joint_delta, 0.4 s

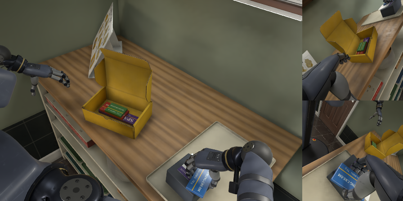R joints 78 95 -78 100 131 -84 -82, 368 -429 974, 1 5 -100, 7 100 5, 55, tips 15 6 125, 21 77 126, 4 76 125, -13 76 121, -27 73 109. L joints 102 83 -95 124 104 -49 -12, 449 247 1024, 12 -13 -98, -63 76 -18, 96, tips 15 24 116, 22 -118 116, 4 -119 118, -12 -119 114, -28 -114 95. Torso joints 656. Base. Camera -72 -450 1653, 69 31 -66, 44 -90 3

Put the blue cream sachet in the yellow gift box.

R503500506499501493505483t501522498i500488498m500492499r501497500l500498500 Li500500500m500500501r500499500l500499498 B500500500
